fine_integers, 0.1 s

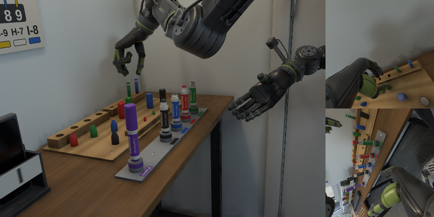R 233 113 833, -6 100 8, 61 10 -79, 96, tips 15 -12 123, 21 106 124, 4 106 125, -13 107 122, -28 104 102. L 597 190 872, -1 1 -100, -83 -55 0, 26, tips 15 -26 124, 24 -67 125, 6 -67 125, -10 -40 66, -22 -39 59. Camera -161 775 1045, 70 -65 -30, -70 -71 -6
23318,11263,83291,-14156,-5313,-4838,9600,1503,-1196,12309,2108,10565,12424,398,10619,12530,-1252,10669,12162,-2813,10438,10222,59656,19000,87197,-27616,14812,163,2598,1467,-2626,12436,2354,-6720,12510,594,-6728,12524,-1024,-4032,6603,-2170,-3933,5944

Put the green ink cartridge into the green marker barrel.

23309,11273,83288,-14160,-5331,-4843,9600,1493,-1193,12310,2112,10562,12425,393,10616,12531,-1256,10666,12164,-2816,10434,10224,62059,17918,86761,-27738,14722,71,2594,1464,-2635,12437,2352,-6724,12511,594,-6772,12527,-1034,-4058,6563,-2152,-3940,5938
